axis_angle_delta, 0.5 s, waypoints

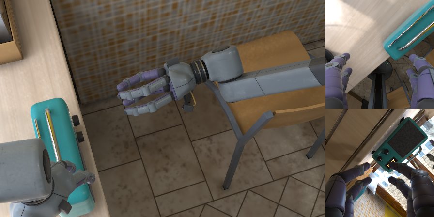R 657 -341 986, 69 70 -17, -42 58 70, 47, tips 22 -33 176, 22 33 176, -22 33 176, -22 -33 176. L 620 -3 1125, 0 0 -100, 0 -100 0, 151, tips 22 88 176, 22 -88 176, -22 -88 176, -22 88 176. Camera 388 82 1961, 16 -40 -90, -89 -44 4

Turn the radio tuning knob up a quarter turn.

right position: 1.9 2.6 -1.3; rotation: 0.69 -0.72 -0.02 9.2; gripper: 4.8; thumb: 0.0 0.0 0.0; index: 0.0 0.0 0.0; middle: 0.0 0.0 0.0; ring: 0.0 0.0 0.0
left position: 0.0 0.0 0.0
